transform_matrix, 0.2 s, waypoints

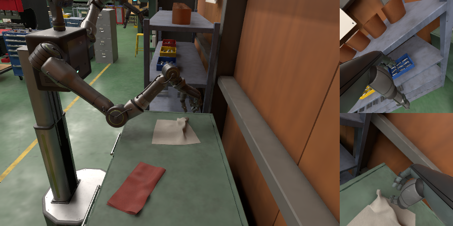R 790 -227 1174, 3 1 -100, 96 26 3, 24, tips 18 34 148, 28 76 149, 7 77 149, -12 48 78, -25 47 71. L 400 409 1497, 0 0 -100, -100 0 0, 114, tips 18 13 147, 25 -124 148, 5 -125 149, -15 -125 145, -33 -123 122. Camera 681 -1287 1707, 0 88 -47, 100 2 5
right matrix: -0.261 0.965 0.029 0.790 0.965 0.261 0.006 -0.227 -0.002 0.030 -1.000 1.174; gripper: 0.024; thumb: 0.018 0.034 0.148; index: 0.028 0.076 0.149; middle: 0.007 0.077 0.149; ring: -0.012 0.048 0.078; little: -0.025 0.047 0.071
left matrix: -0.002 -1.000 -0.002 0.400 -1.000 0.002 0.000 0.409 0.000 0.002 -1.000 1.497; gripper: 0.114; thumb: 0.018 0.013 0.147; index: 0.025 -0.124 0.148; middle: 0.005 -0.125 0.149; ring: -0.015 -0.125 0.145; little: -0.033 -0.123 0.122

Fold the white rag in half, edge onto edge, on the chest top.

right matrix: -0.261 0.965 -0.003 0.783 0.965 0.261 -0.001 -0.239 0.000 -0.003 -1.000 1.163; gripper: 0.036; thumb: 0.018 0.027 0.148; index: 0.028 0.084 0.149; middle: 0.007 0.084 0.149
left matrix: -0.002 -1.000 0.000 0.401 -1.000 0.002 0.000 0.409 0.000 0.000 -1.000 1.497
